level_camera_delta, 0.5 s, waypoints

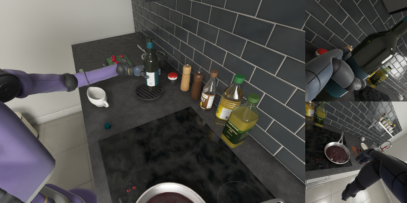R -266 270 75, 0 100 0, 94 0 -35, 83, tips 17 -11 104, 26 92 107, 7 92 107. L -22 461 720, 59 7 -81, -81 3 -59, 60, tips 16 -8 105, 26 -83 106, 7 -84 106. Camera 629, -3 68 74, 100 4 0

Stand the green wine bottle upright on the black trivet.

R500500499 L476541556492493500485t504457487i500532495m500518499
